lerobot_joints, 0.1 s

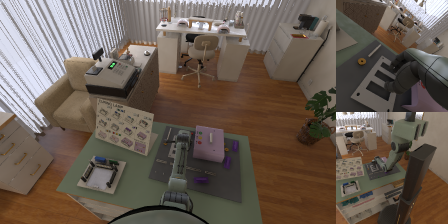R joints 19 21 62 -3 -45 6, 693 -200 52, 2 0 -100, 92 -39 2, 44, tips 20 25 148, 30 88 149, 8 88 149, -13 52 68. Torso joints 838. Base. Camera 109 -13 990, 69 -11 -72, -16 -99 0
{"j1.pos": 19.1, "j2.pos": 21.3, "j3.pos": 61.7, "j4.pos": -3.4, "j5.pos": -45.2, "j6.pos": 5.8, "grip.pos": 38, "thumb_x.pos": 19.8, "thumb_y.pos": 24.9, "thumb_z.pos": 148.1, "index_x.pos": 30.1, "index_y.pos": 88.1, "index_z.pos": 149.4, "middle_x.pos": 7.7, "middle_y.pos": 88.3, "middle_z.pos": 149.0, "ring_x.pos": -13.5, "ring_y.pos": 51.6, "ring_z.pos": 68.0, "t1.pos": 838.3, "forward.pos": 0.0, "left.pos": 0.0, "turn_left.pos": 0.0}

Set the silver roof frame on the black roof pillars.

{"j1.pos": 19.0, "j2.pos": 21.4, "j3.pos": 61.5, "j4.pos": -3.4, "j5.pos": -45.1, "j6.pos": 5.8, "grip.pos": 42, "thumb_x.pos": 19.8, "thumb_y.pos": 21.9, "thumb_z.pos": 149.1, "index_x.pos": 31.1, "index_y.pos": 91.1, "index_z.pos": 150.4, "middle_x.pos": 8.7, "middle_y.pos": 90.3, "middle_z.pos": 150.0, "ring_x.pos": -13.5, "ring_y.pos": 48.9, "ring_z.pos": 76.0, "t1.pos": 838.2, "forward.pos": 0.1, "left.pos": 0.0, "turn_left.pos": 0.0}
